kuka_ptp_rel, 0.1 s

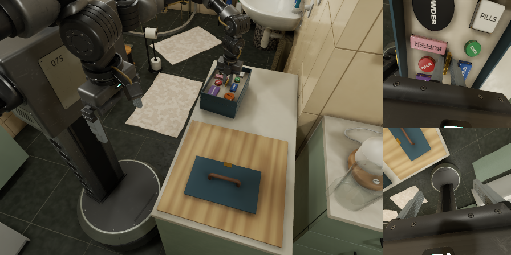R joints 131 19 -85 121 -84 42 -164, 371 -109 460, 0 0 -100, 0 -100 0, 110. L joints 84 80 -105 105 -70 -6 31, 372 551 97, 1 0 -100, 99 13 1, 15. Torso joints 776. Camera 692 -347 868, -32 56 -77, 86 51 0

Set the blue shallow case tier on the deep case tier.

R: PTP_REL {A1 0.01, A2 0.04, A3 0.04, A4 0.08, A5 0.02, A6 0.02, A7 0.06}
L: PTP_REL {A1 0.48, A2 0.25, A3 0.33, A4 0.43, A5 -0.78, A6 0.14, A7 0.23}
L: GRIP(15.7)
